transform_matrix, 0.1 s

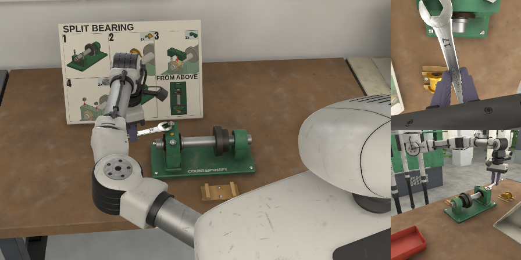R 861 104 993, 0 0 -100, -100 3 0, 17. Camera -79 343 1908, 67 -30 -68, -39 -92 3
matrix: -0.034 -0.999 0.003 0.861 -0.999 0.034 0.000 0.104 0.000 -0.003 -1.000 0.993; gripper: 0.017

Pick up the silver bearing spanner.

matrix: -0.036 -0.999 0.003 0.861 -0.999 0.036 -0.002 0.098 0.002 -0.003 -1.000 0.994; gripper: 0.000
